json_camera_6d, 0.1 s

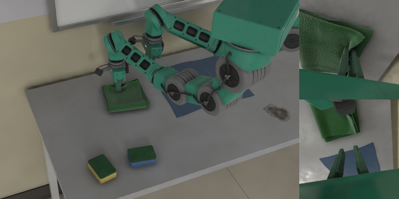R -6 -124 2013, -13 76 63, -30 -64 71, 26. L -131 -39 2063, -1 74 67, -26 -65 72, 6. Base. Camera 1356, 3 -75 -66
{"right": {"position": [-0.006, -0.124, 2.013], "rotation": [-0.946, 0.099, -0.309, -0.299, -0.636, 0.711], "gripper": 0.026}, "left": {"position": [-0.131, -0.039, 2.063], "rotation": [-0.967, 0.167, -0.193, -0.255, -0.649, 0.716], "gripper": 0.006}, "base": [0.000, 0.000, 0.000]}

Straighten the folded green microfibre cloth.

{"right": {"position": [-0.006, -0.124, 2.013], "rotation": [-0.946, 0.099, -0.309, -0.299, -0.637, 0.711], "gripper": 0.026}, "left": {"position": [-0.130, -0.037, 2.060], "rotation": [-0.967, 0.168, -0.193, -0.256, -0.648, 0.718], "gripper": 0.005}, "base": [0.000, 0.000, 0.000]}
